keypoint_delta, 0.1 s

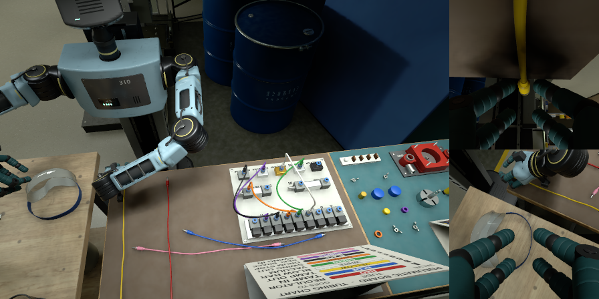R -542 648 348, 35 90 24, 56 0 -83, 19, tips 18 -17 131, 19 17 131, -19 17 131, -19 -17 131. L -374 902 528, -13 71 69, -98 0 -19, 17, tips 19 17 131, 19 -17 131, -19 -17 131, -19 17 131. Base. Camera 1786, 2 82 57, 100 -3 0

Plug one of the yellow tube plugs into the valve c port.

R500500500i500501500m500501500r500500500 L500501500504499502495499500t500498500i500502500m500502500r500498500 B500500500
